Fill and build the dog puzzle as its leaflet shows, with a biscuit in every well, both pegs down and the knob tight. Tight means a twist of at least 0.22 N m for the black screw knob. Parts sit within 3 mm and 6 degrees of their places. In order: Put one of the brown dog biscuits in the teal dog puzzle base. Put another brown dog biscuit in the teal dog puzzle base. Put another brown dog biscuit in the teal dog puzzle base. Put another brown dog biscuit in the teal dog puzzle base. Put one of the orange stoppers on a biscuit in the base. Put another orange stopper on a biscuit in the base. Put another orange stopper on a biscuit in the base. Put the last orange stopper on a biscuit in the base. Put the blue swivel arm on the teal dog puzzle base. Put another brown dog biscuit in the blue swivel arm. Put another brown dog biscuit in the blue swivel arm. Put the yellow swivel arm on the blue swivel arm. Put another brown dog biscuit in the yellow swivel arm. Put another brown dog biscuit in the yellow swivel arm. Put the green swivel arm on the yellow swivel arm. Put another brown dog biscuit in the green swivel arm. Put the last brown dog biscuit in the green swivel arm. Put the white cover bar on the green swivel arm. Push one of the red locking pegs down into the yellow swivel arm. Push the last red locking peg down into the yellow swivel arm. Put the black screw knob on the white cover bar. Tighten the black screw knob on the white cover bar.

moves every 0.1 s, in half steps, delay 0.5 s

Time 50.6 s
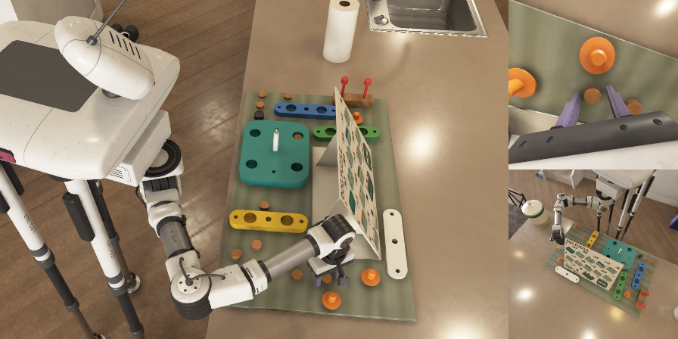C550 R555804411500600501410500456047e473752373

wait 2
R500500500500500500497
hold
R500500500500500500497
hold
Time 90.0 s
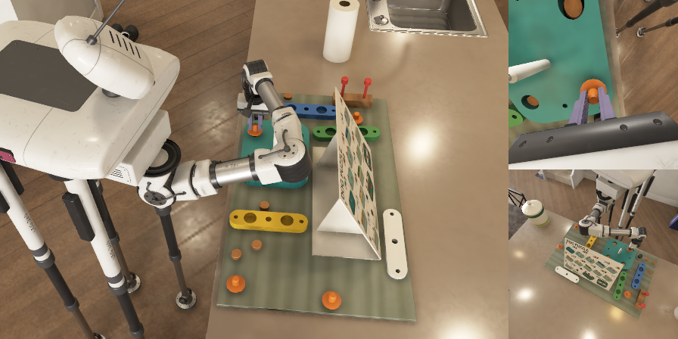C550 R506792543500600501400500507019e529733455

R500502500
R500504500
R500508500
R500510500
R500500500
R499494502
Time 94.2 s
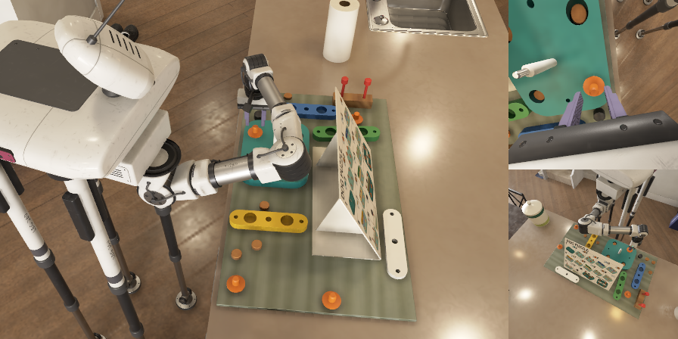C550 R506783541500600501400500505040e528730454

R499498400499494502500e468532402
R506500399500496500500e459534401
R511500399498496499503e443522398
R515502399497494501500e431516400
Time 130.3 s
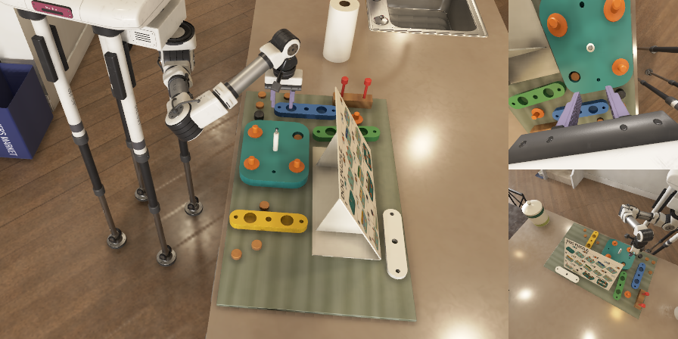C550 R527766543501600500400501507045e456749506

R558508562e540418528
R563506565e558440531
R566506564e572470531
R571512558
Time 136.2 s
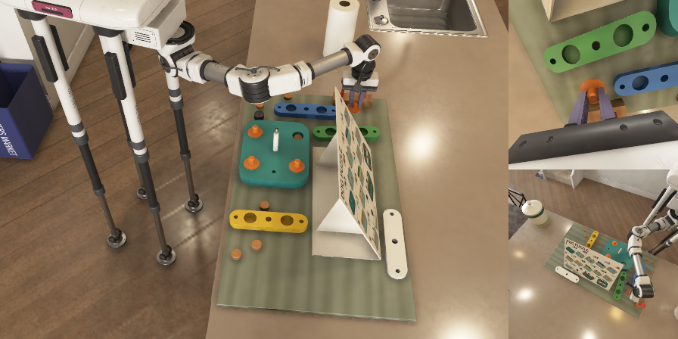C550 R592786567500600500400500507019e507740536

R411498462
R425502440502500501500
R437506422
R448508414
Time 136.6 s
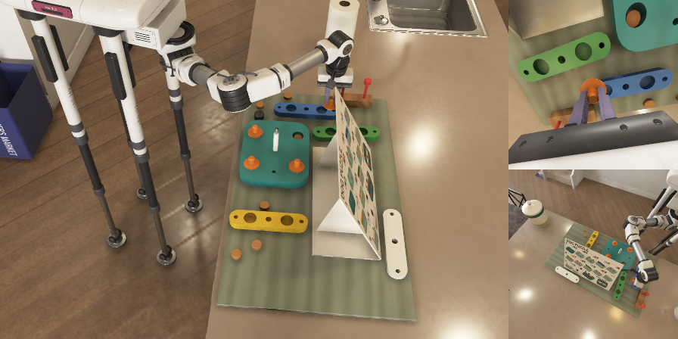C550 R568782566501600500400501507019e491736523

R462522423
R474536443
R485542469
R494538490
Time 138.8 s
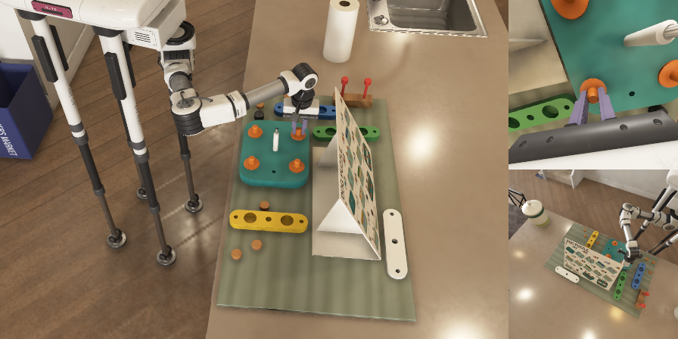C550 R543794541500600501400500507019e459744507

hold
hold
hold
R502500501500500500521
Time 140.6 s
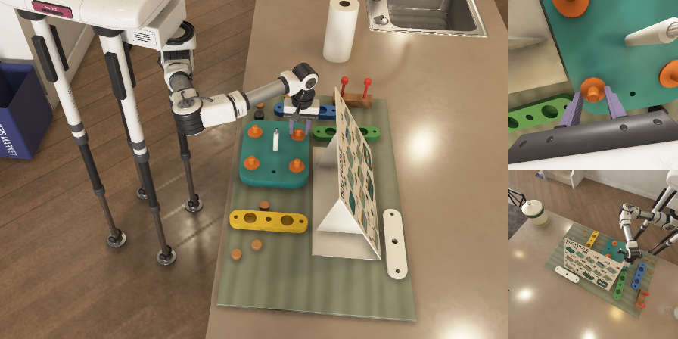C550 R543793541500600500400500506040e459744507

R509496534500466500500
R508498536500466500500
R507498533500466500505e519490508
R509498534500466500500e519488510
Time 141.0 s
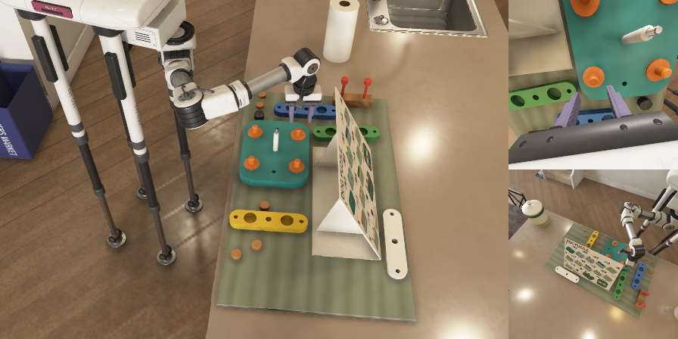C550 R544782545500600500400500493049e462739509

R508498536500466500503e524496510
R510498537502466501500
R508498536502466501500
R508498536500466500500
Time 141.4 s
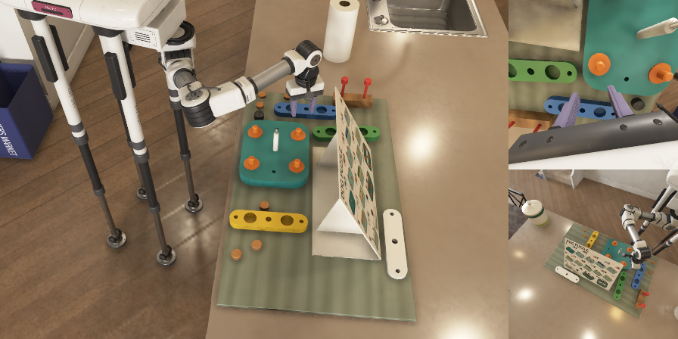C550 R545781552500600500405500467052e467739510

R510498537500466500505
R510500537500466500500
R510502532500466500503
R508504527500466500500e518490509
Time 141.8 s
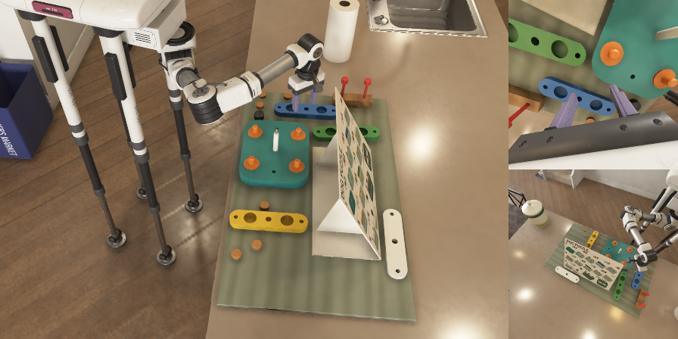C550 R547781560500600500417500444060e472738512

R507510524500466500500e510478510
R507518522500466500500e510490507
R506524519501466498505e512510504
R504528514500466500500
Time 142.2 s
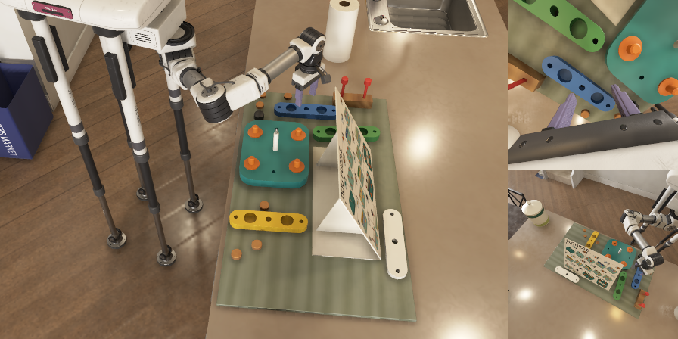C550 R549780568500600500435500424065e478739515

R504532509500466500500
R503532506500470500500
R502528505500474500503
R503522504500478500500
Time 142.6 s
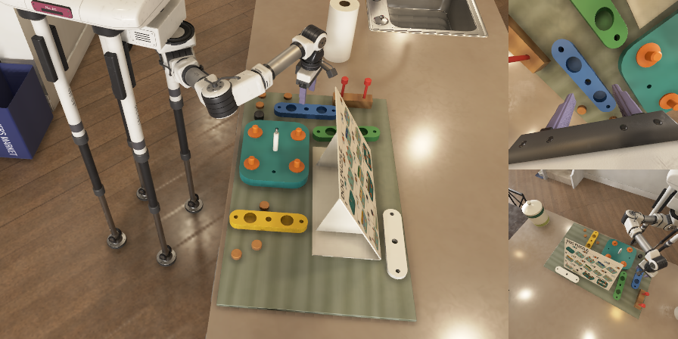C550 R551783574499600500457500410068e481737517

R502514501500484500500
R502508501500492500500
hold
R500500500
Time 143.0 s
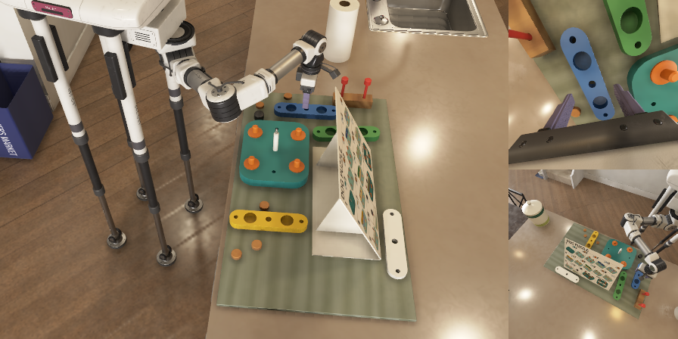C550 R551789576499600500480500402073e484741517

hold
hold
R498518499500500500497
R498534499500500500494
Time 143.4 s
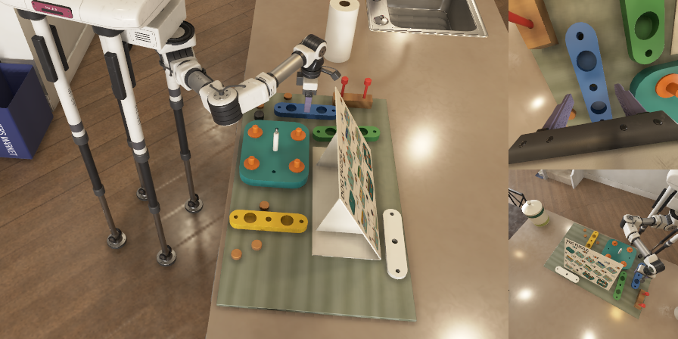C550 R552793576499600500492500400076e485744517

R498542499
R500538500501500498500
R500522500
hold
R500500500
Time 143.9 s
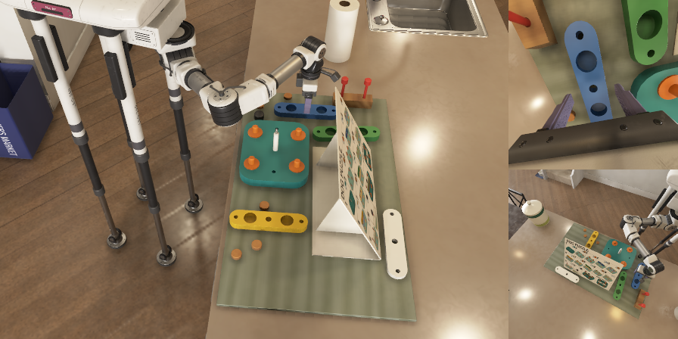C550 R552795576499600500493500400076e484744517

hold
hold
R500500500500500500460
R500500500500500500460
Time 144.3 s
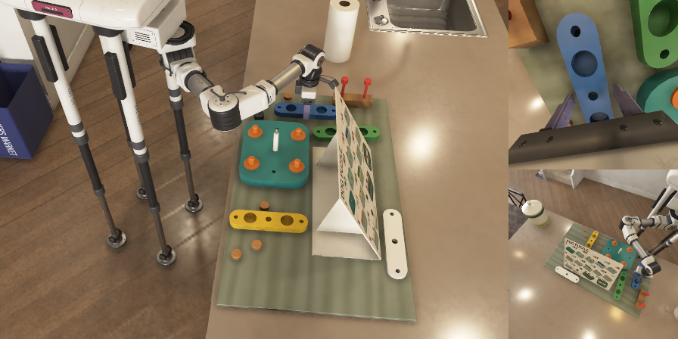C550 R551802576500600500493500400070e484748516

R500500500500500500460
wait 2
R500500500500500500460
R500500500500500500490
R500500500500500500490
R500500500500500500490
hold
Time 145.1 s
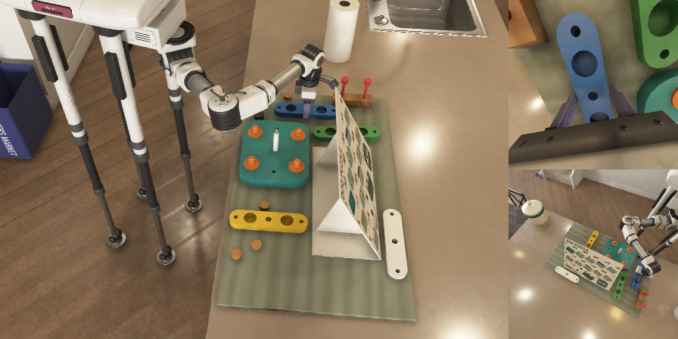C550 R551802576500600500493500400054e484748516

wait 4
R502480501
R502456501
R498436499500504500500
R493428496500508500500
R489430494500518500500
R488438493500530500500
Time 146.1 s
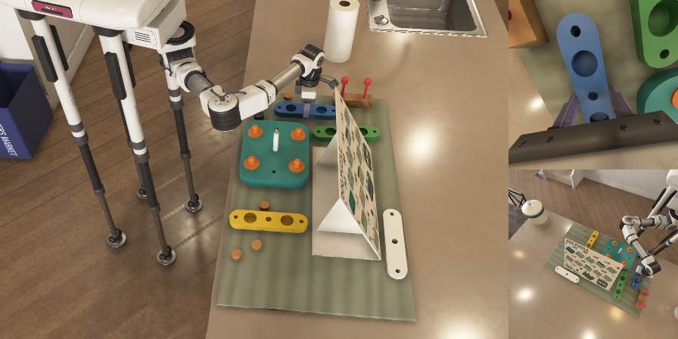C550 R551801576500600500493500400053e484748516

R487444491500534500500
R483446489499534502500
R482448486499534502500
R484452483500534500500
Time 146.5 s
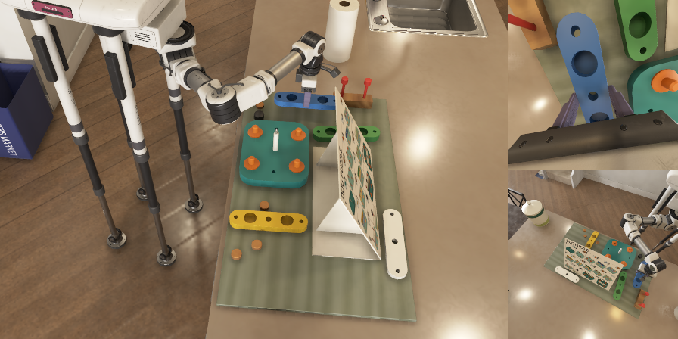C550 R551787576500600500488500401053e483742517

R483460477500534500500
R481466472500534500500
R478474465500534500500
R476482460500534500500
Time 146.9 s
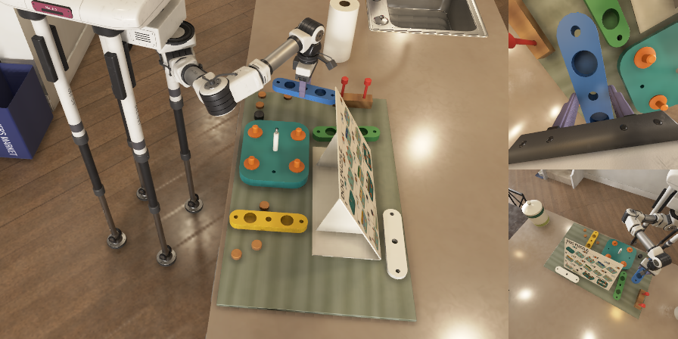C550 R548775574500600500463500407053e480734517

R474490455500534500500
R476496451500534500500
R477500449500534500500
R475502448500534500500
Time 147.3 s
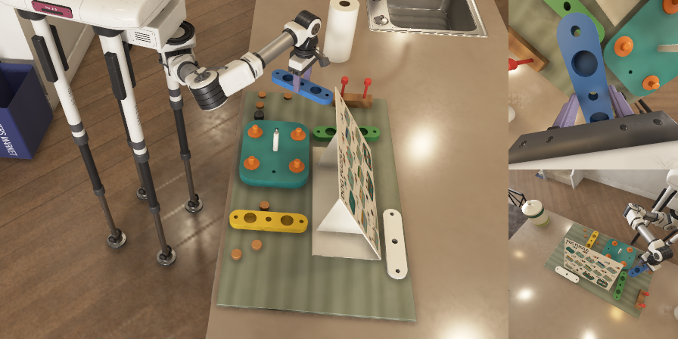C550 R544767568500600500440500420053e474728516

R475500448500534500500
R475498448500534500500
R475498448500534500500
R475496448499534502500
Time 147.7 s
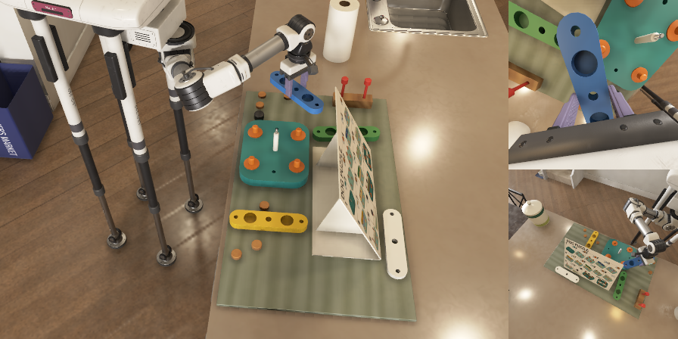C550 R539765558500600500421500438053e464726513

R474498446499534502500
R474500446500534500500
R474500446500534500500e456494502
R475500448500534500500e460492503
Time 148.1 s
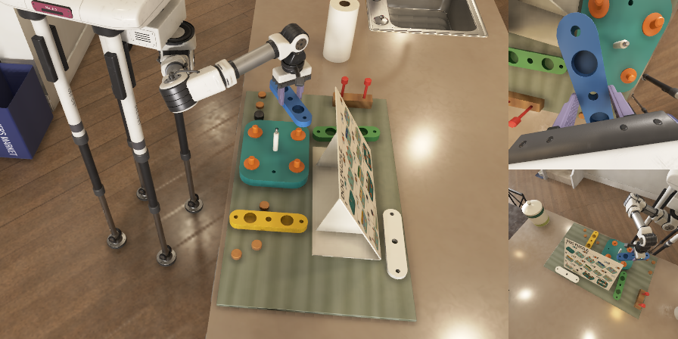C550 R533765547501600500408501461053e453726511

R479504455500530500500e465496502
R483508464498524499500
R489518478498514499500
R495526493
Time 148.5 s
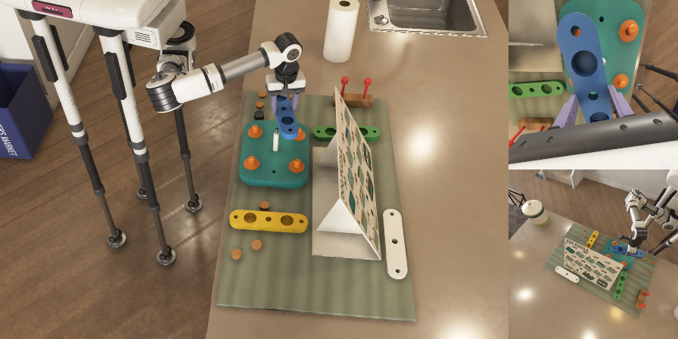C550 R529765536500600500401500483053e444726510

R498518499
R500506500
hold
hold
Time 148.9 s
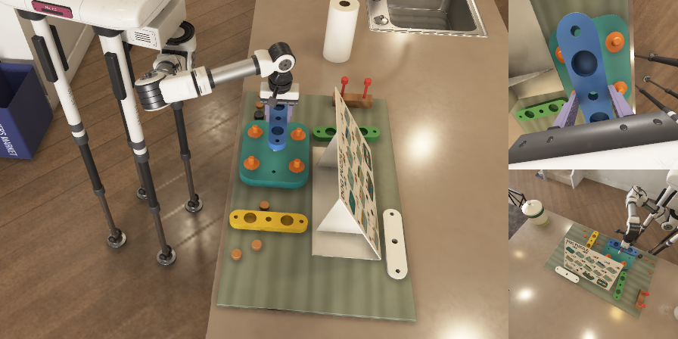C550 R524766526501600500400501507053e436725510

hold
R500502500
R500506500
R500508500
R500510500
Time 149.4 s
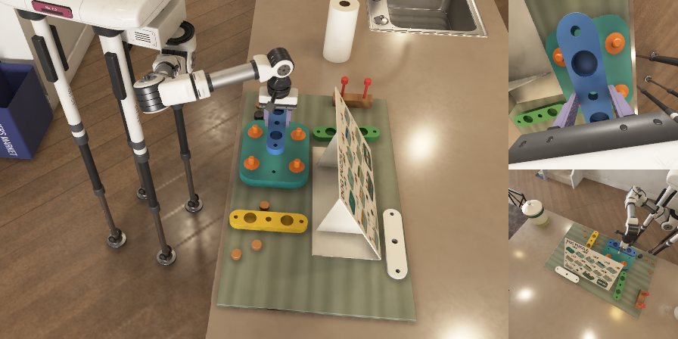C550 R523770525501600500400501507053e435727510

R500510500
R500510500
R500510500
R500510500
R500510500
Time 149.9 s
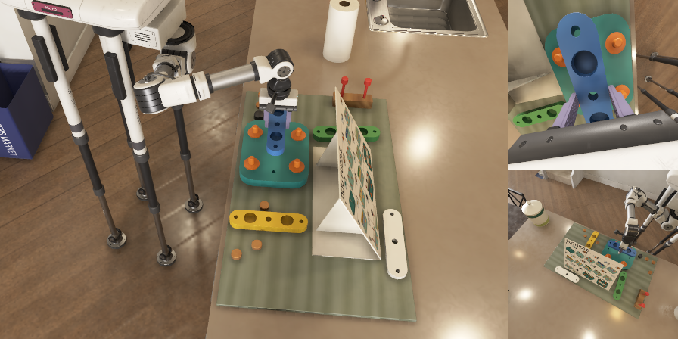C550 R523771525501600500400501507053e435727510

R500510500
R500510500502500501500
R500510500
R501512503500500500500
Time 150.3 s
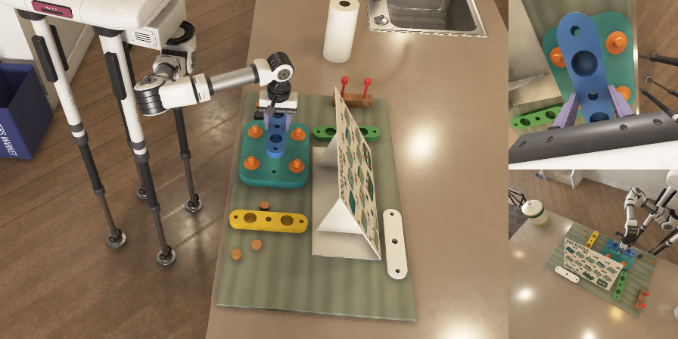C550 R523774525501600499400501507053e435728509

R501512503
R502510501
R500510500
R500510500
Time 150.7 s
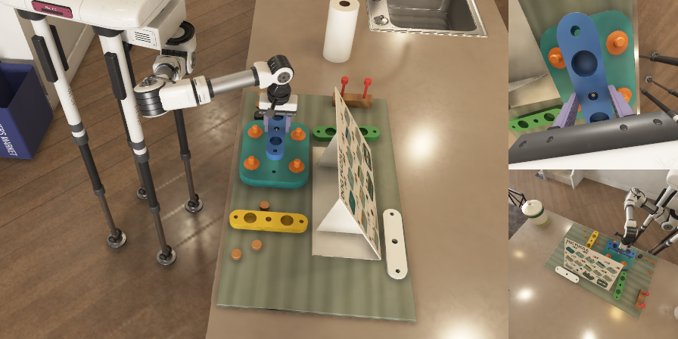C550 R523776525500600500400500507053e435729509

R502510501
R502510501
R499510502
R499510502
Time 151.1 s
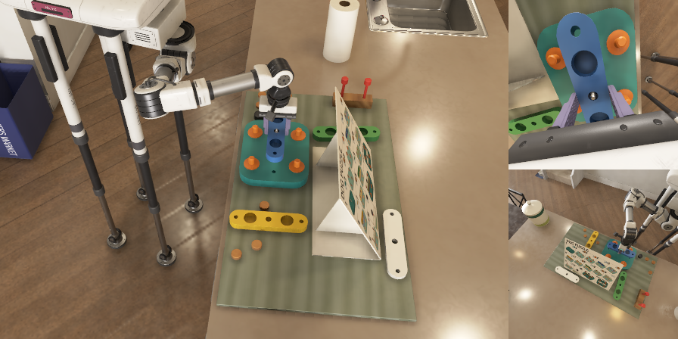C550 R523779525500600500400500507053e435730508

R500510500
R502510501
R500510500
R500510500
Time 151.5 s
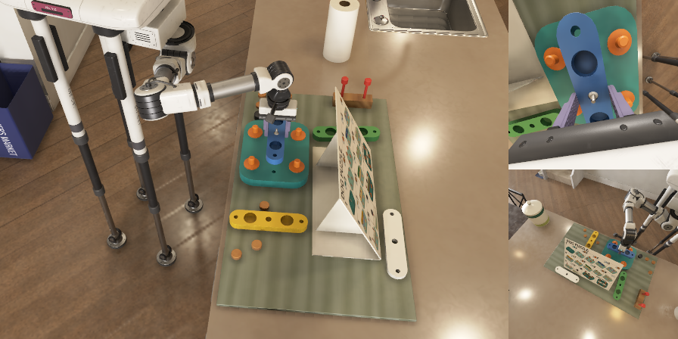C550 R523781525500600500400500507053e435732508

R500510500
R500510500
R500510500
R500510500
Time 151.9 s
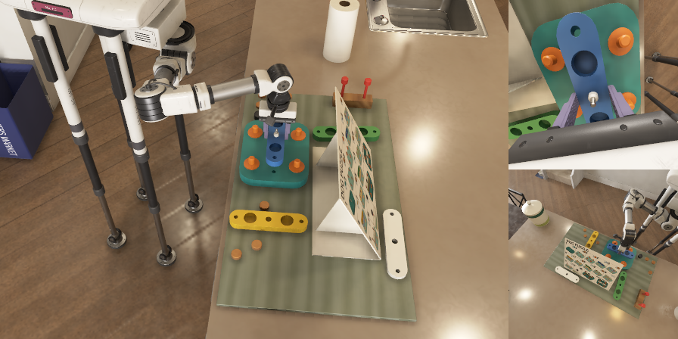C550 R523783525500600500400500507053e435733508

R500510500
R500510500
R500510500
R500510500
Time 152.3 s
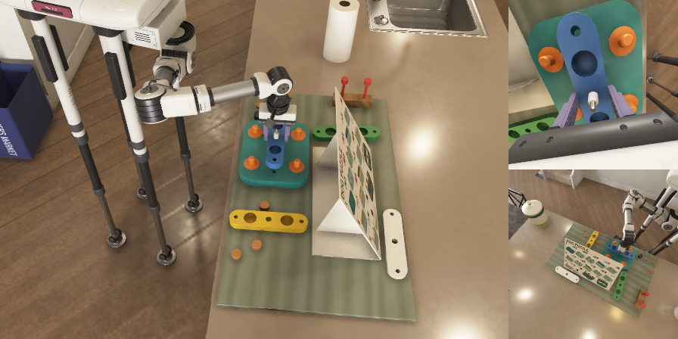C550 R523786525500600500400500507053e435734507

R500510500
R500510500
R499510502
R499510502
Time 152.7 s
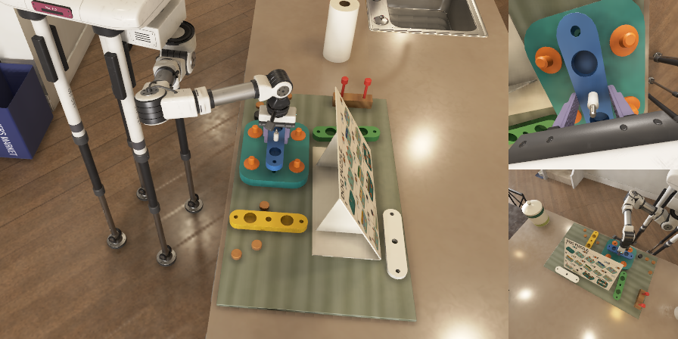C550 R523788525500600500400500507053e435735507

R500510500
R500508500
hold
hold
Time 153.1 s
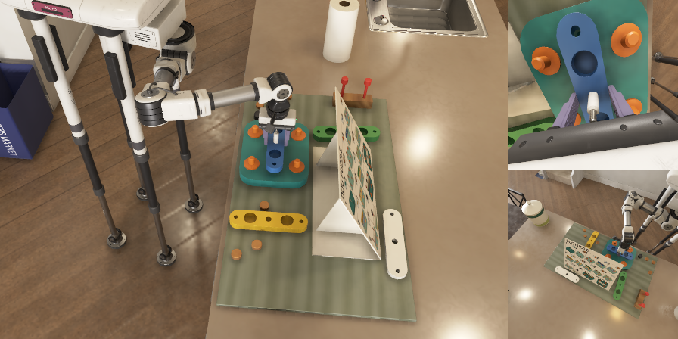C550 R523791525500600500400500507053e435736507

hold
R500500500
R500504500
R500506500
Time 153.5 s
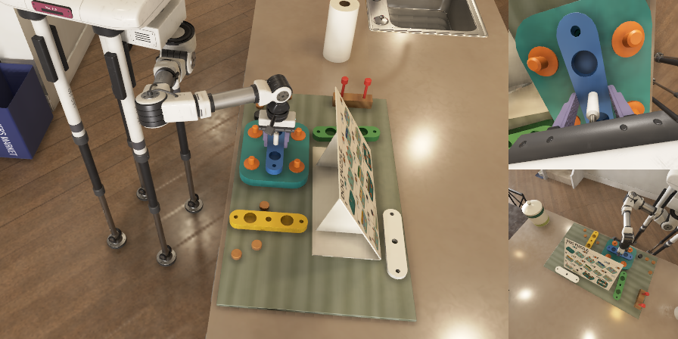C550 R523793525500600500400500507053e434737507

R500508500
R500508500
R500506500
R500508500
R500500500
hold
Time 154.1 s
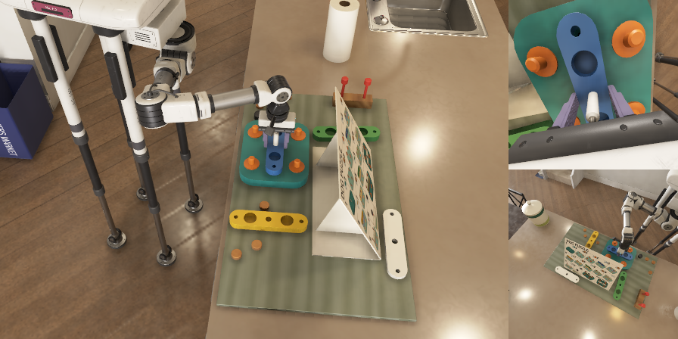C550 R523794525500600500400500507053e434738506

hold
hold
hold
R500500500500500500517
hold
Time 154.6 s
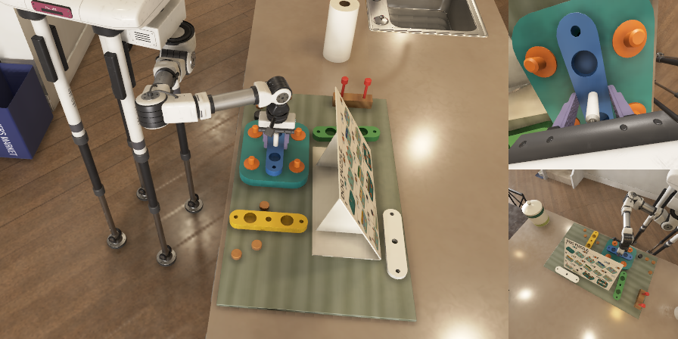C550 R523794525500600500400500507053e434738506

hold
hold
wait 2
R503478499
R504452500
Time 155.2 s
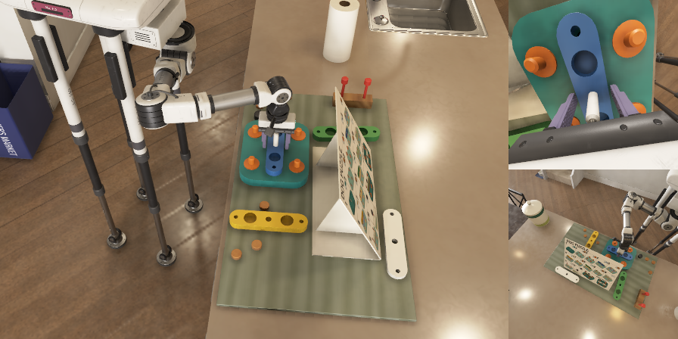C550 R523794525500600500400500507069e434738506

R503428504
R500414509500500500503
R506416528
R511430551500500500495
R515458574
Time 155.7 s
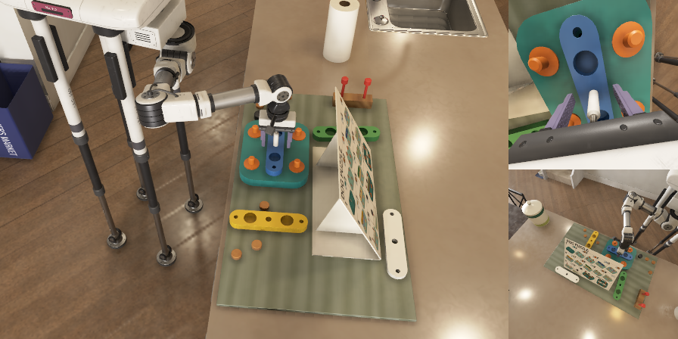C550 R524791525500600500400500507070e435737507

R517484588502500501490
R516498594
R516502594500500500492e551490507
R516506594e555494507
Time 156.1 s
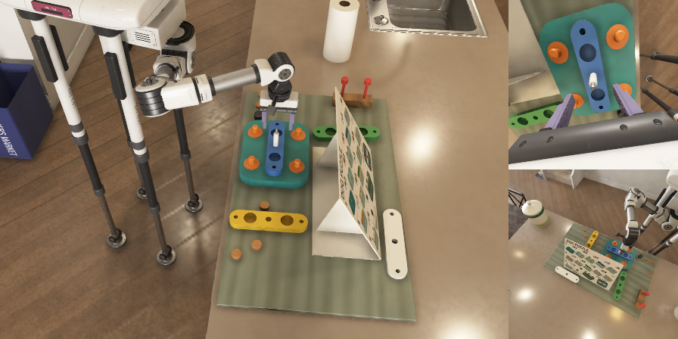C550 R524773529501600500400501507070e436729509

R516512594e564504507
R517520593e568506509
R517528593503500499495e571514511
R518534589e574512514
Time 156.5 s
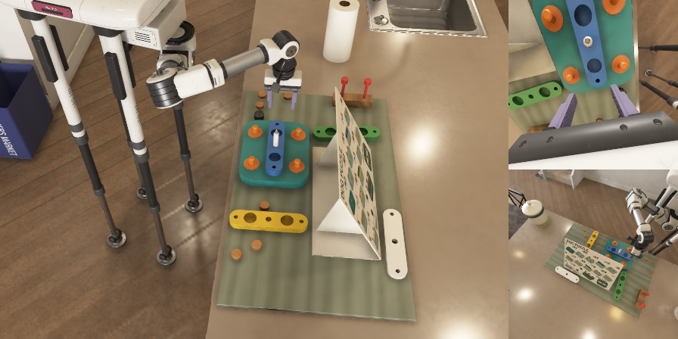C550 R528770549500600500400500507060e444723511

R519538587502498501497e579518517
R519538587e580516524
R519542585500500500497e574512530
R516552567
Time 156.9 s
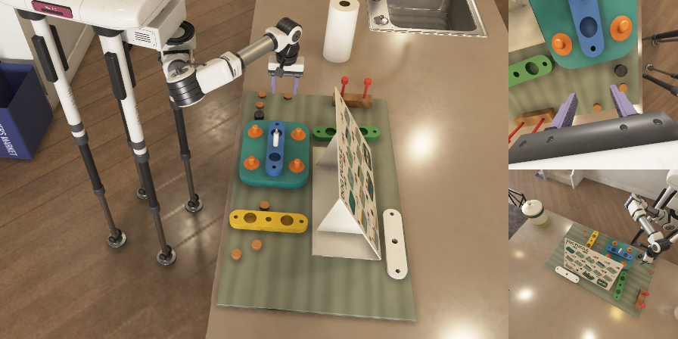C550 R530772567500600500400500507060e458723513

R510566549
R505574525
R502572508
R500558500
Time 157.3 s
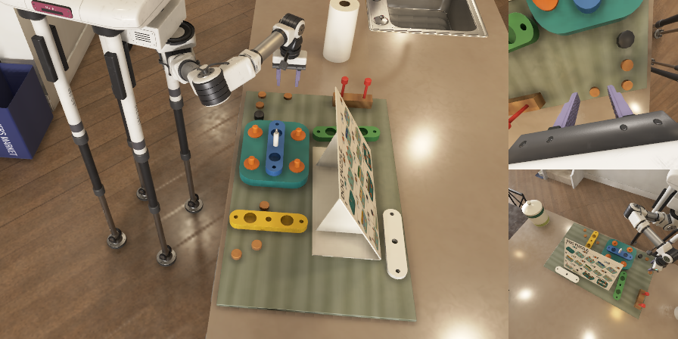C550 R535781589500600500400500507049e475726518

R499542497
R501522498
R500508500
hold
